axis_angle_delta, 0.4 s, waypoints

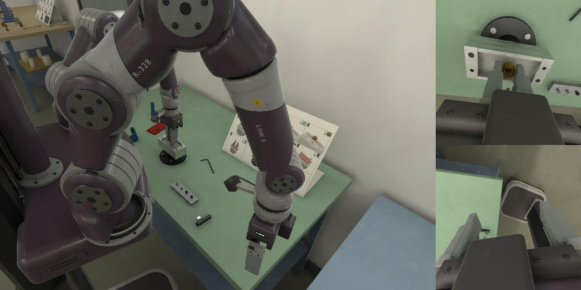R 308 -338 1086, 0 0 -100, -84 -54 0, 94. L 362 339 897, -7 -6 -100, 24 -97 4, 20. Base. Camera 59 -560 1602, 40 68 -62, 87 -49 3

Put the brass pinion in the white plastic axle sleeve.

right position: 0.0 0.0 0.0
left position: -0.3 -0.1 -0.3; rotation: 0.34 -0.94 0.03 1.1; gripper: 0.0
base: 0.0 0.0 0.0
